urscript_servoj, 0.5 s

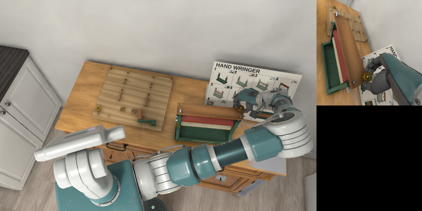R joints 17 115 -70 84 2 41 80, 301 -610 257, 0 0 -100, 94 35 0, 22, tips 13 26 124, 24 63 125, 6 64 125, -10 40 61, -21 40 55. Torso joints 881. Base. Camera -107 -113 1256, 47 -13 -88, -30 -95 -2
servoj([0.2921, 2.0057, -1.2149, 1.4727, 0.0394, 0.7099, 1.3940])
rq_move(196)
set_thumb([0.013, 0.026, 0.124])
set_index([0.024, 0.063, 0.125])
set_middle([0.006, 0.064, 0.125])
set_ring([-0.010, 0.040, 0.061])
set_little([-0.021, 0.040, 0.055])
set_torso([0.881])
set_base([0.000, 0.000, 0.0000])

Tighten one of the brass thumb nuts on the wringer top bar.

servoj([0.1577, 2.1603, -1.1315, 1.9094, 0.5590, -0.2617, 1.9037])
rq_move(235)
set_thumb([0.017, 0.044, 0.119])
set_index([0.022, 0.054, 0.123])
set_middle([0.006, 0.056, 0.122])
set_ring([-0.010, 0.040, 0.057])
set_little([-0.021, 0.041, 0.051])
set_base([0.000, 0.000, -0.0003])
